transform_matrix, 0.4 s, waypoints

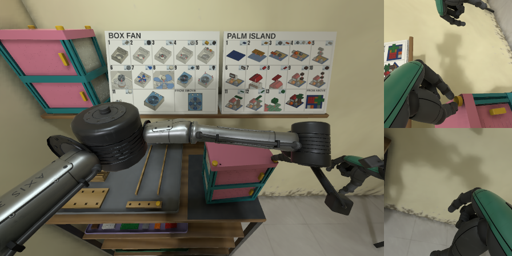R 301 -538 1001, 3 7 -100, 93 -37 0, 49, tips 15 3 125, 15 90 125, 6 43 74, -10 40 66, -21 39 60. L 345 -310 1095, 50 8 -86, -22 97 -4, 0, tips 15 -37 125, 16 -57 125, 6 -44 74, -10 -40 66, -21 -39 60. Base. Head -6 36. Camera 102 -10 1422, 78 -9 -61, -11 -99 0
right matrix: 0.370 0.929 0.026 0.301 0.926 -0.371 0.071 -0.538 0.075 -0.002 -0.997 1.001; gripper: 0.049; thumb: 0.015 0.003 0.125; index: 0.015 0.090 0.125; middle: 0.006 0.043 0.074; ring: -0.010 0.040 0.066; little: -0.021 0.039 0.060
left matrix: -0.836 -0.220 0.503 0.345 -0.207 0.975 0.082 -0.310 -0.508 -0.036 -0.861 1.095; gripper: 0.000; thumb: 0.015 -0.037 0.125; index: 0.016 -0.057 0.125; middle: 0.006 -0.044 0.074; ring: -0.010 -0.040 0.066; little: -0.021 -0.039 0.060
base: 0.000 0.000 0.000
head: -0.106 0.628

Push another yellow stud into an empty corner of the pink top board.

right matrix: 0.370 0.929 0.026 0.301 0.926 -0.371 0.070 -0.537 0.075 -0.002 -0.997 1.001; gripper: 0.048
left matrix: -0.836 -0.220 0.503 0.345 -0.208 0.975 0.081 -0.310 -0.508 -0.036 -0.861 1.091; thumb: 0.015 -0.037 0.124; index: 0.015 -0.057 0.126; middle: 0.006 -0.043 0.074
head: -0.104 0.625
